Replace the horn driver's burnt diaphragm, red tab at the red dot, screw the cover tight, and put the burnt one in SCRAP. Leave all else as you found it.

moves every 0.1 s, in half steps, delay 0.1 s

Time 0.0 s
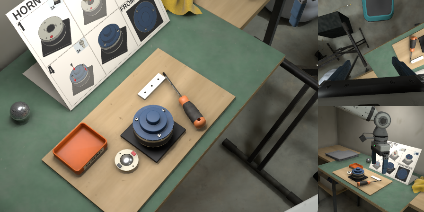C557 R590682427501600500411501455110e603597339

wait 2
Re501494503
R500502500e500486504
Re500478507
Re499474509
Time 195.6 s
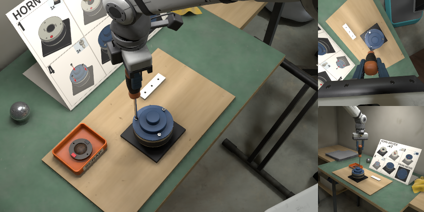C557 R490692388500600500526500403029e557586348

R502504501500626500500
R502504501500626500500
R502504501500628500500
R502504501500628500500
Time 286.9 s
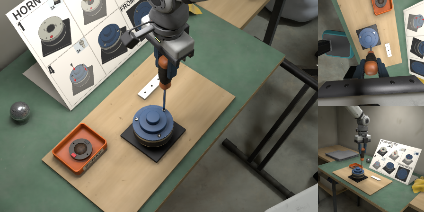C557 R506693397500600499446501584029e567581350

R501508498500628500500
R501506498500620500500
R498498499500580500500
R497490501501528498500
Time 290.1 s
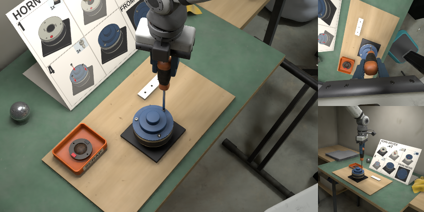C557 R507693395499600500597501475029e566581349

hold
R500506500500550500500
R500506500500598500500
R497506501500624500500
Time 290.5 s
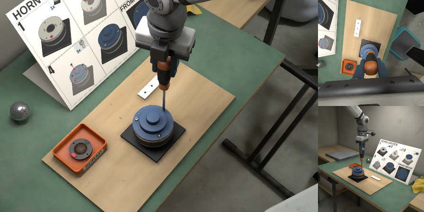C557 R507693395499600500590501456029e566581349

R499506502500626500500
R499506502500628500500
R501506503500628500500
R501506503500628500500
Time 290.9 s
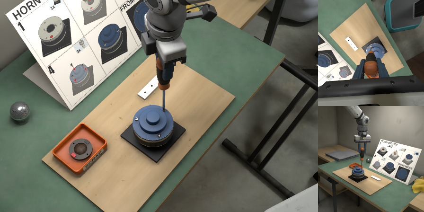C557 R506693395500600501526501403029e566581349

R501506503500628500500
R501506503500628500500
R501506503500628500500
R502506501500628500500
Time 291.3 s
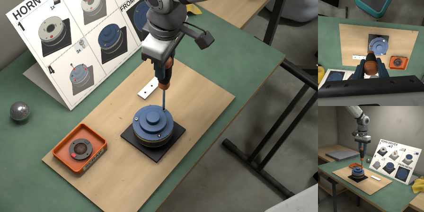C557 R506693395500600500443500418029e566581350

R502506501500628500500
R503506499500628500500
R503506499500628500500
R504506500500628500500
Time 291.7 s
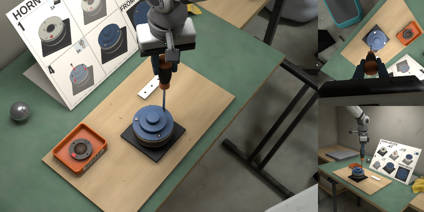C557 R505693396500600500400500491029e566581350

R504506500500628500500
R503506499500628500500
R501506498501626498500
R499506497501626498500
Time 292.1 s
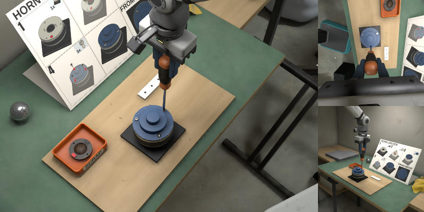C557 R506693396500600499429500570029e567581350

R499506497501628498500
R501506498500628500500
R501506498500620500500
R501498498500580500500
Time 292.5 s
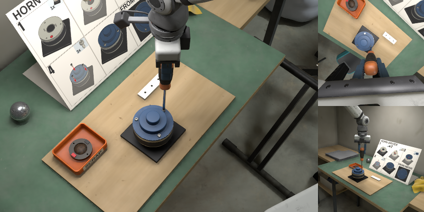C557 R506693397500600499507501600029e566581349

R501490498500530500500
R500488500500460500500
R501492503500408500500
R501498503500378500500
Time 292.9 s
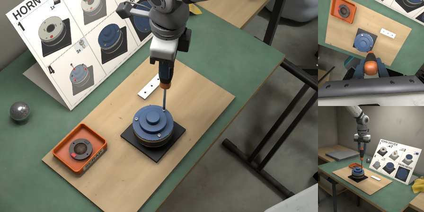C557 R507692396500600499512501599029e567581349

R500500504500374500500
R499500502500374500500
R499500502500376500500
R499500502500374500500
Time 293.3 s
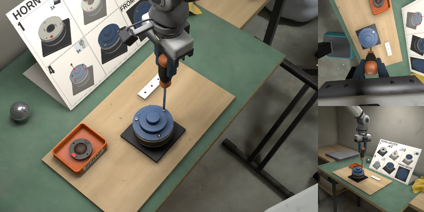C557 R506692397500600499432501573029e567581349

R499500502500374500500
R499500502500374500500
R498500499500376500500
R497498501500374500500
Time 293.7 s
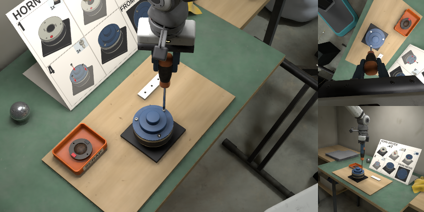C557 R506692396500600500400500496029e567581349

R498498499500374500500
R498498499500374500500
R498500496500374500500
R498500496500374500500
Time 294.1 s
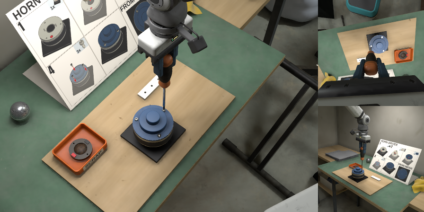C557 R506692395500600500439500421029e567581349

R499500497500374500500
R501498498500374500500
R501498498500374500500
R502500497502376501500
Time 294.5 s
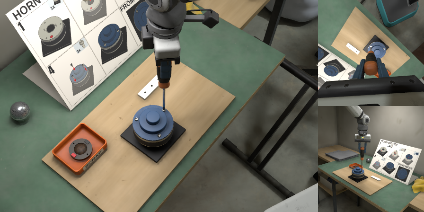C557 R506692395500600500511500401029e566581349

R500500496502376501500
R501500498500374500500
R501502498500382500500
R500506500500422500500
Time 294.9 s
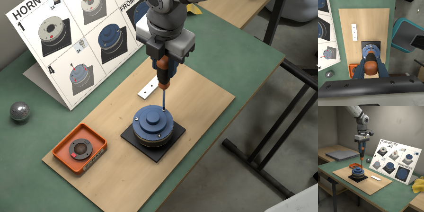C557 R507692395500600500588500453029e567581349

R500506500
R500506500500494500500
R501506498
R501506498
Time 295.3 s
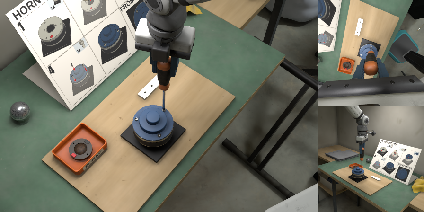C557 R507693395500600500597500475029e566581349

hold
hold
hold
R500506500500546500500
R499506502500590500500
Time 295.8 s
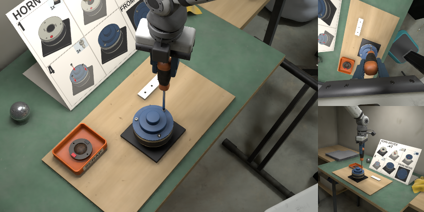C557 R507693395499600501597501475029e566581349

R499506502500616500500
R500506504500618500500
R501506503500620500500
R501506503500620500500
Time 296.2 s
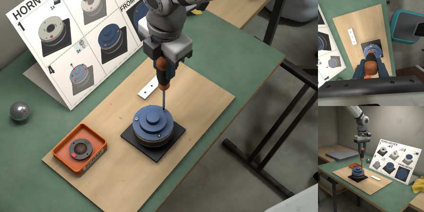C557 R507693395500600501559501420029e566581349

R501506503500620500500
R501506503500618500500
R501506503500618500500
R502506501500620500500
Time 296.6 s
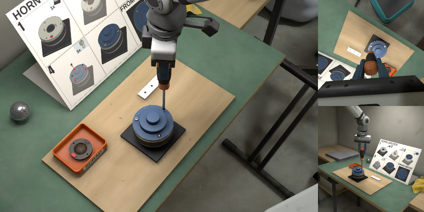C557 R506693395500600500483500402029e566582350

R502506501500620500500
R502506501500620500500
R502506501500618500500
R502506501500616500500
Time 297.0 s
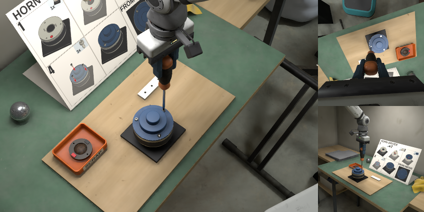C557 R506693395500600500417500445029e566581350

R502508501500602500500
R502508501500586500500
R503508499500574500500
R503508499500572500500
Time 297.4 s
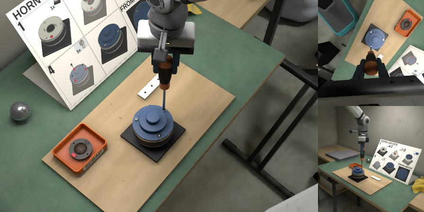C557 R505693396500600499401500512029e566581350

R501508498501572498500
R501510498501572498500
R501510498501572498500
R501508498500574500500
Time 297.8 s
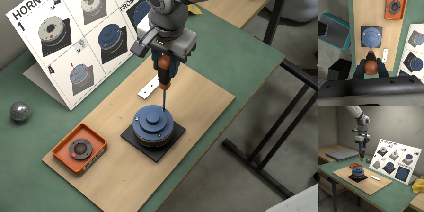C557 R506693396500600500417501556029e566581350

R501508498500574500500
R501508498500574500500
R501508498500574500500
R501508498500570500500
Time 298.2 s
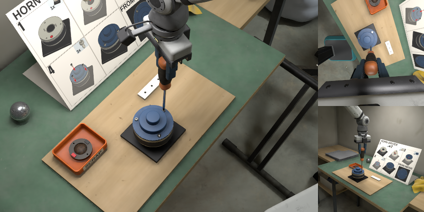C557 R506693396500600500453500588029e566581349

R501508498500548500500
hold
R500508500
hold
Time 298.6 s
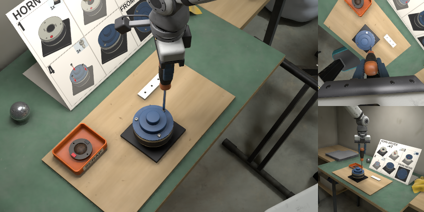C557 R506693396499600500482500598029e567581349

hold
R500506500500496500500
R502502501500486500500
R501492503
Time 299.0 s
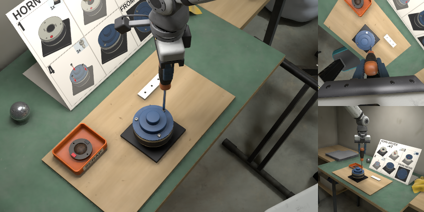C557 R506693396500600500481500598029e567581349

R501480503500490500500
R501466510501480498500
R501462517503458499500
R502474534504430500500
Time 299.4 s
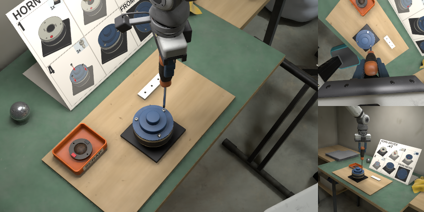C557 R506690397500600500471500596029e568580348

R505490548508408503500
R507502555512394500500
R508506558514390500500
R511516560520390499500
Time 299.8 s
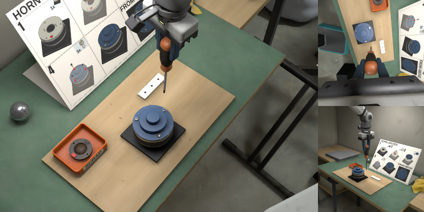C557 R507687405498600504423496564029e569580350

R514530564525392497500
R519548562531394496500
R520560558535402494500
R520572546535424497500
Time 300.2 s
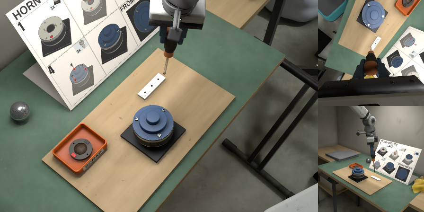C557 R509693417492598517400493494029e569582354

R518576531530450498500
R513568513521474501500
R509552501
R512540482498498499500
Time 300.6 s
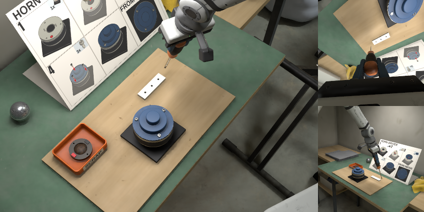C557 R513707423484593532411500455029e567585360

R519534463492500495500
R526538445487500491500
R531550437480500490500
R530562439479500489500
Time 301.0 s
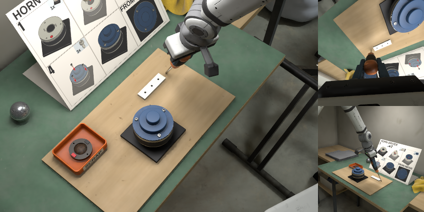C557 R516714418485594530411500454030e566586360

R529570445479500489500
R524576451479500489500
R522576455479500489500
R522576459480500490500
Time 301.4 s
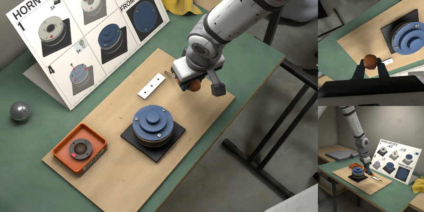C557 R522726406492598517411501454030e562590363

R518580464480500490500
R514572475482500491500
R510558485484500492500
R505542492487500494500
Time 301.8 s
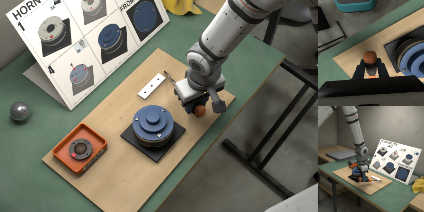C557 R526741400498600507411501454029e555598370

R504530493
R502516497495500497500
hold
hold
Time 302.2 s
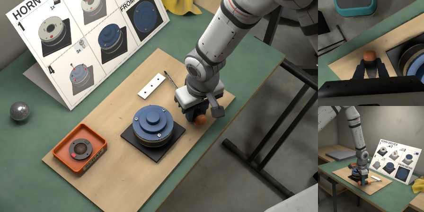C557 R526746399499600502411501454029e553603373

R500500500500500500500
hold
hold
hold
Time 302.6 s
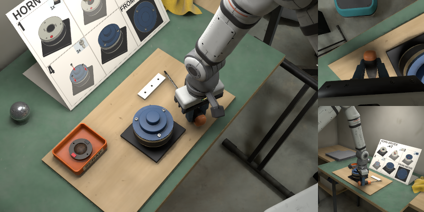C557 R526747399500600502411501454029e553603373

R499500502500500500521
hold
hold
hold
hold
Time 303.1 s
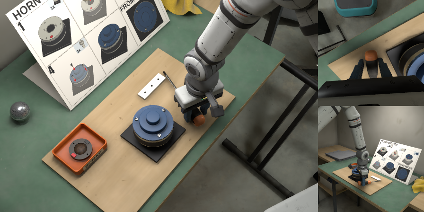C557 R526747399500600502411501454043e552603373

hold
R501498498
R501478498497500498500
R503450499497500498510
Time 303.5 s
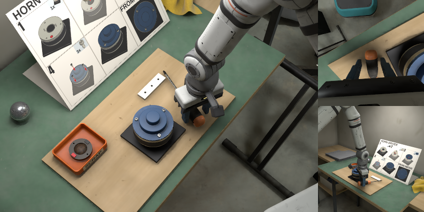C557 R526746399500600502411501454050e553603373

R513416501
R528394497500500500521
R540382493
R545386489500500500518
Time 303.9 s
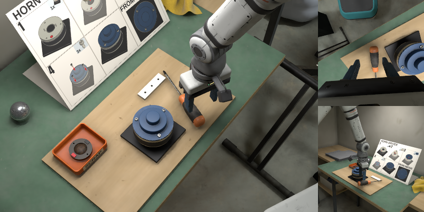C557 R530729399500600501411501453064e560593367

R540404490
R532426492
R519456496498500499500
hold
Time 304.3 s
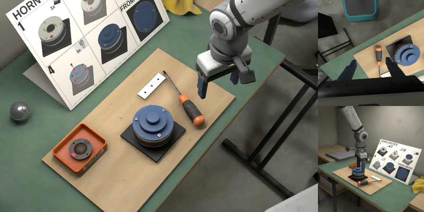C557 R537711397500600501411501453077e574580355

R500498500
hold
hold
hold
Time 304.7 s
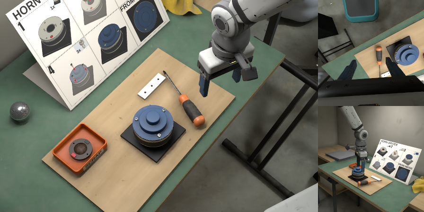C557 R538710397501600500412501453077e576579354

hold
hold
hold
hold
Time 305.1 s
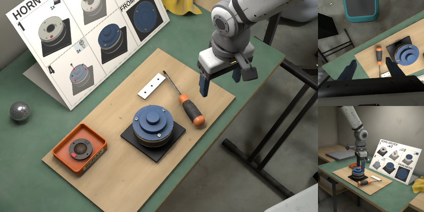C557 R538710397501600500412501453077e576579354

hold
hold
hold
hold
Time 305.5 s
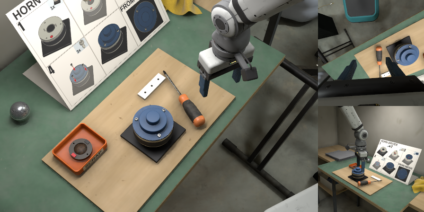C557 R538710397501600500412501453077e576579354

done
